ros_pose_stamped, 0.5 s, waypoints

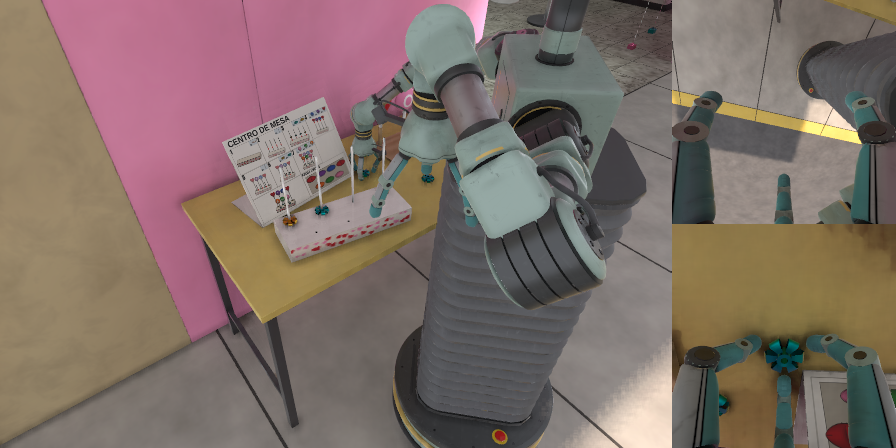R 460 -465 15, 0 0 -100, 89 45 0, 59, tips 0 -38 147, 32 19 146, -32 19 146. L 243 339 545, 0 0 -100, 0 -100 0, 142, tips 0 82 147, 71 -41 147, -71 -41 147. Base. Camera 253 909 988, 17 -73 -66, -98 -19 -4
right_pose: {position: {x: 0.4597, y: -0.4649, z: 0.0154}, orientation: {x: -0.524, y: -0.852, z: 0.000, w: 0.002}}
right_gripper: {position: 0.0588}
right_thumb: {thumb_x: 0.0000, thumb_y: -0.0377, thumb_z: 0.1467}
right_index: {index_x: 0.0321, index_y: 0.0188, index_z: 0.1464}
right_middle: {middle_x: -0.0322, middle_y: 0.0188, middle_z: 0.1465}
left_pose: {position: {x: 0.2428, y: 0.3388, z: 0.5446}, orientation: {x: -1.000, y: -0.001, z: 0.001, w: 0.000}}
left_gripper: {position: 0.1421}
left_thumb: {thumb_x: 0.0000, thumb_y: 0.0820, thumb_z: 0.1466}
left_index: {index_x: 0.0711, index_y: -0.0410, index_z: 0.1465}
left_middle: {middle_x: -0.0711, middle_y: -0.0410, middle_z: 0.1465}
base: {forward: 0.0000, left: 0.0000, turn_left: 0.000}

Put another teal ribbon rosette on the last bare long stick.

right_pose: {position: {x: 0.4600, y: -0.4646, z: 0.0142}, orientation: {x: -0.524, y: -0.851, z: 0.000, w: 0.001}}
right_gripper: {position: 0.0240}
right_thumb: {thumb_x: 0.0000, thumb_y: -0.0214, thumb_z: 0.1468}
right_index: {index_x: 0.0192, index_y: 0.0111, index_z: 0.1465}
right_middle: {middle_x: -0.0198, middle_y: 0.0113, middle_z: 0.1465}
left_pose: {position: {x: 0.2426, y: 0.3389, z: 0.5446}, orientation: {x: -1.000, y: -0.001, z: 0.001, w: 0.000}}
base: {forward: 0.0000, left: -0.0001, turn_left: 0.000}
